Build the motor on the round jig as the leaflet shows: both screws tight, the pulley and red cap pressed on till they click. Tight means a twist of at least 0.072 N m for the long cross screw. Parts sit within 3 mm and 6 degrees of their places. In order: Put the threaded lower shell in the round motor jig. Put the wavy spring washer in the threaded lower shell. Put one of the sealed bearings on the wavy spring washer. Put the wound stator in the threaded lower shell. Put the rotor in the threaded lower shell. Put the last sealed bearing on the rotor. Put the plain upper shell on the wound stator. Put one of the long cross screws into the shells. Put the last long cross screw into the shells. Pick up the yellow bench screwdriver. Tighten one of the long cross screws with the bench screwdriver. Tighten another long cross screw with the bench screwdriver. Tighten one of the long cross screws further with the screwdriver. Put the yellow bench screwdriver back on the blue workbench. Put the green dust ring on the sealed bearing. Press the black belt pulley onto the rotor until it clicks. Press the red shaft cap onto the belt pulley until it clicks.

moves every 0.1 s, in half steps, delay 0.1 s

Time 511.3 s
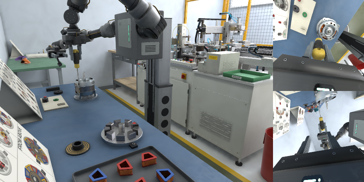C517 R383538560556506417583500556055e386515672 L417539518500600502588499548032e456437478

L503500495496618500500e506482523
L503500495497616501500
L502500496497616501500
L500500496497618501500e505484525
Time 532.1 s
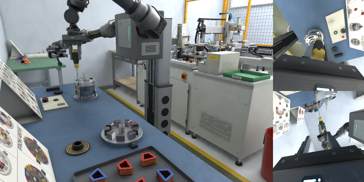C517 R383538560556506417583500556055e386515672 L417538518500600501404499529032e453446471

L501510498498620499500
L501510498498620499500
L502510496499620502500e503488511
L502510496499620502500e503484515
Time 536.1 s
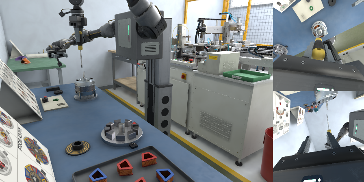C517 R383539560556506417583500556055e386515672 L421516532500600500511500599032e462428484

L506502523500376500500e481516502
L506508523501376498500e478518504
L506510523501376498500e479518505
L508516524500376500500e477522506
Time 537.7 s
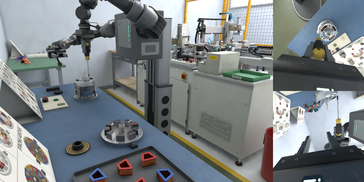C517 R382539560556506417583500556055e386515672 L425532548500600500456500410032e445445491

hold
hold
L500500500
hold
hold
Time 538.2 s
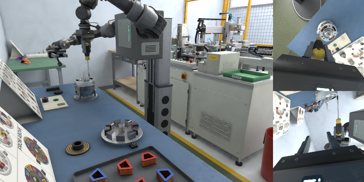C517 R383539560556506417583500556055e386515672 L425532548500600500456500410032e445445491

hold
L502512501
L504526502500498500500
L505534503
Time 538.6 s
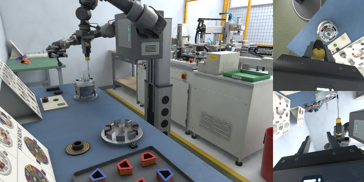C517 R383538560556506417583500556055e386515672 L426535548500600500456500410032e444447491

L504532502500502500500
L502522501500520500500
L502512501498542499500
L503510499498578499500
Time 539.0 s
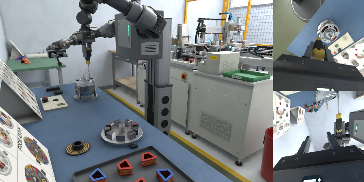C517 R383538560556506417583500556055e386515672 L426539548500600500449500414032e442450491

L501510498498608499500e505490507
L501510498499622497500e507486508
L499510497499628497500e506486510
L500510500498630499500e505488512
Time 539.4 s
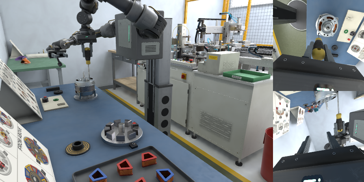C517 R383539560556506417583500556055e386515672 L426539549500600500405500469032e443447493

L500510500498628499500e505490512
L500510500500628500500e505490512
L498510499500628500500e504488509
L500510500500630500500e504488509
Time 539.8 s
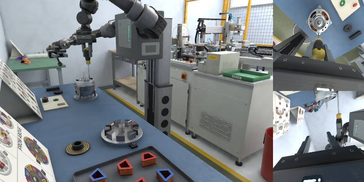C517 R383538560556506417583500556055e386515672 L426539549500600500416500554032e445444495

L500510500500628500500e504490509
L499510502502628501500e506490510
L499510502502628501500
L499510502502628501500
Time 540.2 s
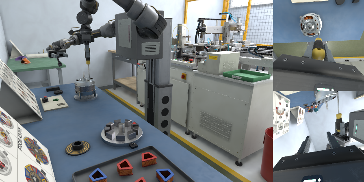C517 R383538560556506417583500556055e386515672 L426539549500600499487501599032e447440497

L499510502502628501500
L499510502503628499500e508490506
L499510502503628499500e509488509
L499510502503630499500e507490508
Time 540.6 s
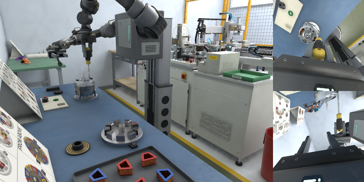C517 R383539560556506417583500556055e386515672 L426539549500600499568501573032e449438499

L502510501503630499500e505492507
L502510501503628499500e505492507
L502510501501628498500e505492507
L500510500502628496500e504494509
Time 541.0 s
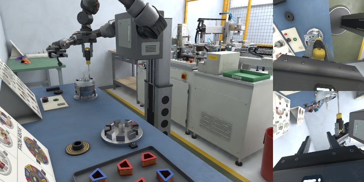C517 R383538560556506417583500556055e386515672 L426539548499600499599501483032e452433502

L500510500502628496500e506494510
L500510500502628496500e505492512
L502510501501624498500
L502510501501604498500
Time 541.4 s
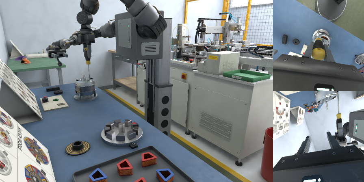C517 R383538560556506417583500556055e386515672 L426539548499600500551500414032e454431504

L502510501501578498500
L502510501501544498500
hold
hold
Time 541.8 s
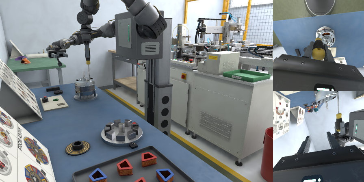C517 R383538560556506417583500556055e386515672 L426539548499600499517500401032e454430505

hold
L502500501501486498500
L502492501501468498500
L502490501501440498500
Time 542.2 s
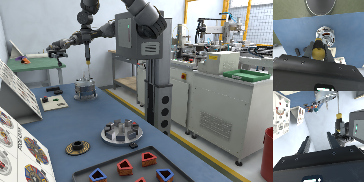C517 R383539560556506417583500556055e386515672 L426539548499600499527500404032e454430505

L502492501501416498500e497504487
L500496500500392500500e495508488
L500498500502380501500
L500498500502372501500
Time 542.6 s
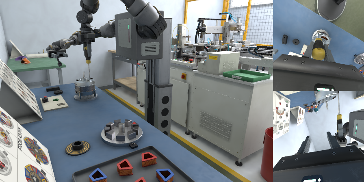C517 R383538560556506417583500556055e386515672 L426537549500600500582500443032e453432502

L500500500500372500500e489512487
L499500502500372500500
L501500503500370500500
L501500503500370500500e490514488
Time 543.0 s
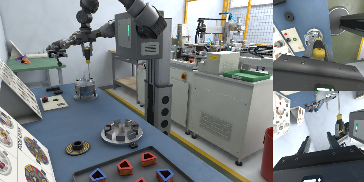C517 R383538560556506417583500556055e386515672 L426537549500600500599500517032e451434500

L500500500500372500500
L500500500500370500500
L500500500500370500500e489514490
L500500500500370500500
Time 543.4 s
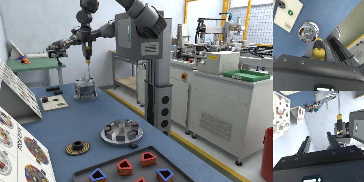C517 R383539560556506417583500556055e386515672 L426537549500600500548500588032e449437498

L500500500500370500500
L501500498500370500500
L499498497500370500500e492514494
L499500497500370500500
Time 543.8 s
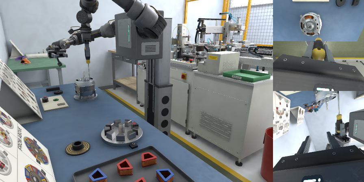C517 R383539560556506417583500556055e386515672 L426537549500600500451500587032e446441495

L500500500500372500500
L502500501500368500500e491516495
L500502500500372500500
L501506498500386500500
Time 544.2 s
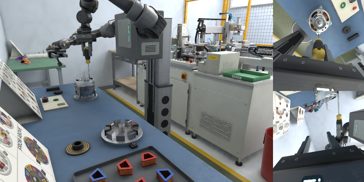C517 R383539560556506417583500556055e386515672 L426538549500600500401500516032e445444494

L501510498500414500500
L501508498500470500500
L500506500500524500500e500498504
L500504500500572500500
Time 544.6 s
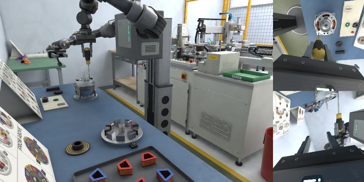C517 R383539560556506417583500556055e386515672 L426539548500600500401500484032e443447493

L500504500500602500500
L499504502500616500500e508484511
L499504502500618500500
L501504503500620500500
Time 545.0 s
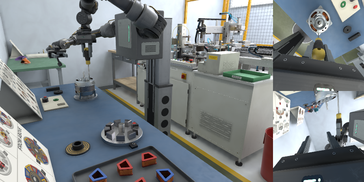C517 R383539560556506417583500556055e386515672 L426539549501600500418501557032e445444495

L502504501500620500500
L502504501500620500500e509486509
L502504501502620501500
L502504501502620501500
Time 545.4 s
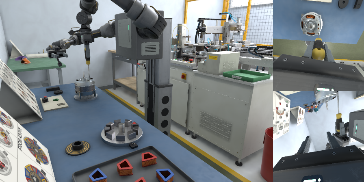C517 R383539560556506417583500556055e386515672 L426539549500600499475501597032e446442496

L501504503500620500500e509486509
L501504503501620498500
L501504503501618498500
L502504501503620499500e510486507
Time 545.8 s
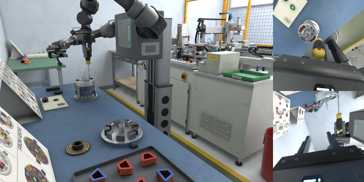C517 R383539560556506417583500556055e386515672 L426539549500600499553501585032e448439498

L502504501503620499500
L502504501503618499500
L502504501501620498500
L502504501501620498500e509486509
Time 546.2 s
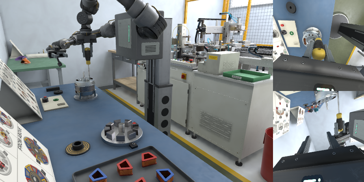C517 R383538560556506417583500556055e386515672 L426539549500600499598501520032e450436500

L502504501501620498500
L502504501501620498500
L502504501501620498500
L502504501501620498500e510488512
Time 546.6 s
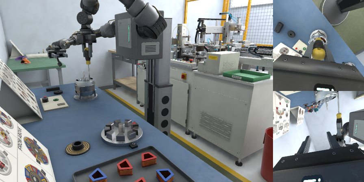C517 R383539560556506417583500556055e386515672 L426539548499600499582500442032e452433502

L500504500501614498500
L502504501501592498500
L502504501501566498500
L502504501501534498500
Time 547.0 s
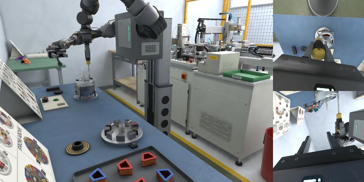C517 R383539560556506417583500556055e386515672 L426539548499600499526500404032e454431505

L502504501501514498500
hold
hold
L502496501501488498500
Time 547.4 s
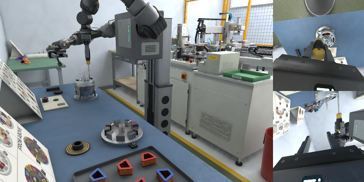C517 R383539560556506417583500556055e386515672 L426539548499600499517500401032e454430505

L502492501501468498500
L502490501501440498500e502498492
L502494501500416500500e499502493
L502496501500394500500
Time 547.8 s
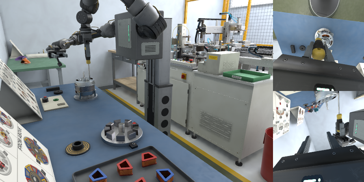C517 R383539560556506417583500556055e386515672 L426538549500600500552500414032e454431504

L502498501500380500500
L500498500500372500500e489512486
L500500500499370502500
L500500500499370502500
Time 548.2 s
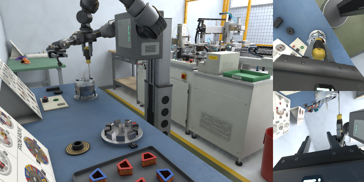C517 R382538560556506417583500556055e386515672 L426537549500600500599500484032e452433501

L500500500500372500500e490514488
L500500500502372501500
L500500500500370500500
L500500500500370500500
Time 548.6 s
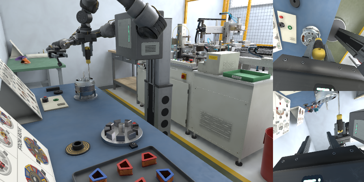C517 R383539560556506417583500556055e386515672 L426538549500600500581500558032e450436499

L500500500500370500500e490514493
L500500500499370502500
L500500500500370500500
L500500500500370500500e491516491
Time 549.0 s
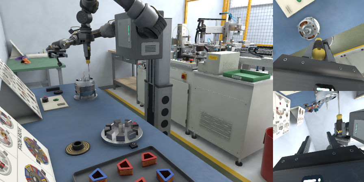C517 R383538560556506417583500556055e386515672 L426538549500600500494500600032e447440496

L498500499500370500500
L499498497500370500500
L501498498500370500500e491514491
L501500498500368500500
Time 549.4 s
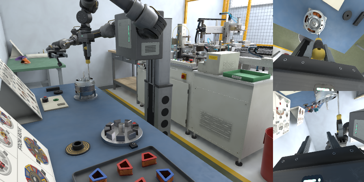C517 R383539560556506417583500556055e386515672 L426538549500600500425500566032e446442495

L500502500500372500500
L500506500500388500500e489518494
L500510500500412500500
L502508501500468500500
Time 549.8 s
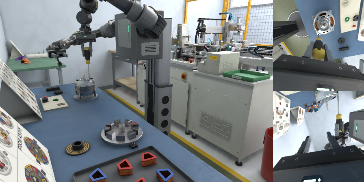C517 R383539560556506417583500556055e386515672 L426539549500600500401500483032e443447493

L502506501500526500500
L500504500500574500500e505490503
L500504500500602500500
L500504500500616500500
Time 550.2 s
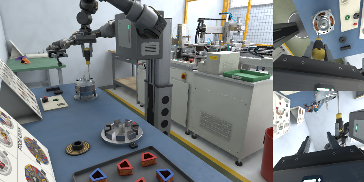C517 R383538560556506417583500556055e386515672 L426539549500600500402500521032e444445494

L500504500500620500500e507486508
L500504500500618500500
L500504500500618500500
L502504501500618500500e509486509
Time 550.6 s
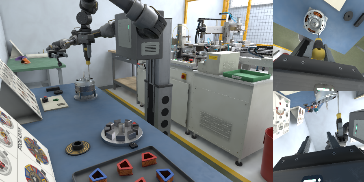C517 R383539560556506417583500556055e386515672 L426539549500600500440501580032e445443495

L502504501500618500500
L501504503500618500500
L502504501500618500500e507486508
L500504500503618499500
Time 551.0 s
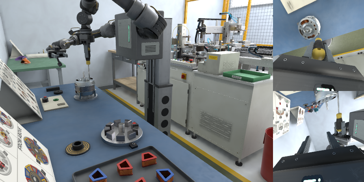C517 R383539560556506417583500556055e386515672 L426539549500600499516501599032e447440497

L500504500503620499500e510486507
L502504501503620499500
L502504501501620498500
L501504503501620498500
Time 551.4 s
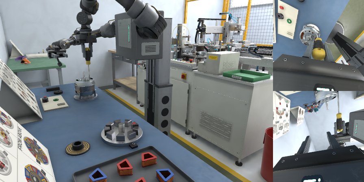C517 R383539560556506417583500556055e386515672 L426539548500600499582501557032e449437499

L502504501501618498500e509488509
L502504501503618499500
L503504499503620499500
L502504501501620498500e508488511
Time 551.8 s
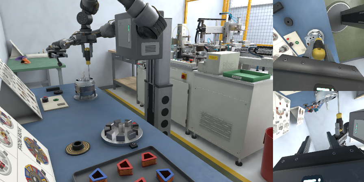C517 R383539560556506417583500556055e386515672 L426539548500600499598500480032e451435501

L502504501501620498500
L502504501501618498500
L502504501501614498500e509490514
L502504501501594498500
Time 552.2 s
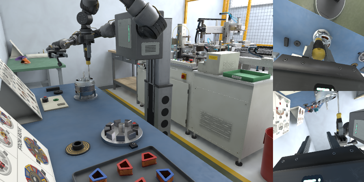C517 R383539560556506417583500556055e386515672 L426539548500600499553500415032e453432503

L502504501501566498500
L502504501501536498500
hold
hold
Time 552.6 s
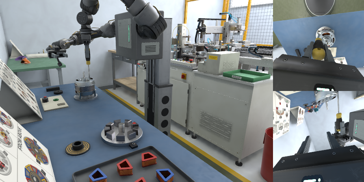C517 R383539560556506417583500556055e386515672 L426539548500600499517500401032e454430505

hold
L502496501501486498500
L502492501501468498500
L502490501501440498500
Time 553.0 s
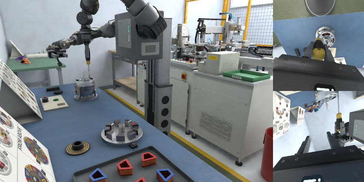C517 R383539560556506417583500556055e386515672 L426539548500600500526500404032e454431504

L502494501500416500500
L502496501500394500500e494506490
L500498500500380500500
L500498500500372500500
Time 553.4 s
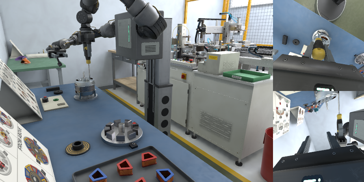C517 R383538560556506417583500556055e386515672 L426538549501600500582499443032e453432502

L500500500499372502500e490514488
L500500500499370502500
L502500501500370500500
L502500501502370501500e490514488
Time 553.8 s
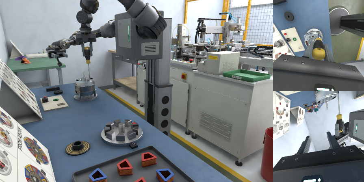C517 R383539560556506417583500556055e386515672 L426538549500600500596500528032e450436499

L500500500499372502500
L500500500500370500500
L500500500500370500500
L498500499500370500500e491514491
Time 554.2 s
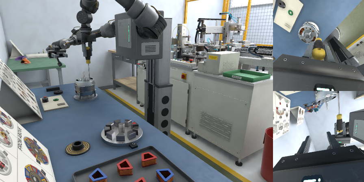C517 R383539560556506417583500556055e386515672 L426538549500600500537500593032e448439497

L498500499500370500500
L500498500500370500500
L502498501500372500500
L500500500500372500500e492514494
